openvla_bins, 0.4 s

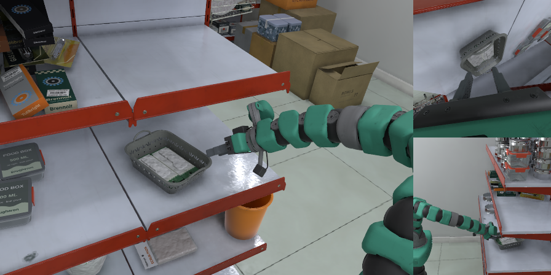R 28 42 1046, -76 27 59, -61 2 -79, 44. Camera 764, 9 -82 -57

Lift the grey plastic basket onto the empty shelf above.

134 119 178 138 115 145 102
